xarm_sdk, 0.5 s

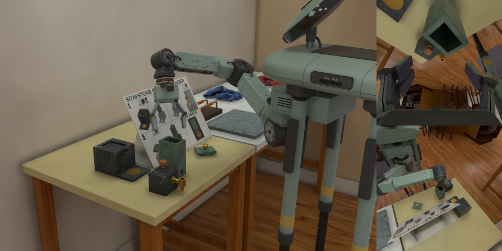R 533 262 199, -39 25 -89, -52 -86 -2, 94. Base. Camera -507 1244 718, 65 -68 -34, -72 -69 0
arm.set_servo_cartesian([532.6, 261.7, 199.4, -178.8, 27.5, -30.6])
arm.set_gripper_position(663)
base.move(0.0, 0.0, 0.0)

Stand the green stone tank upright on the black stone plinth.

arm.set_servo_cartesian([528.4, 247.5, 196.6, -178.9, -0.2, -1.4])
arm.set_gripper_position(594)
base.move(-0.2, -0.1, 0.0)
